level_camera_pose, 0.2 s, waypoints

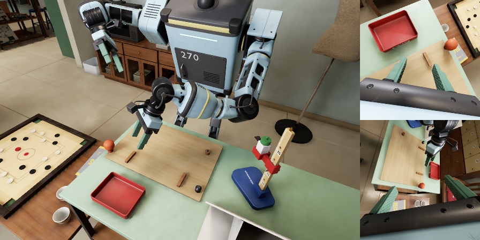R -244 333 737, 43 66 -61, -10 -64 -76, 110. L -130 506 498, -42 88 -22, -43 2 90, 60. Base. Camera 638, 3 63 77, 100 -4 0
R439583434543566439490436424110 L468627374458588478457502590060 B500500500

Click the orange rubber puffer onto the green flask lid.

R439583435543566439490436424110 L468627375 B500437501
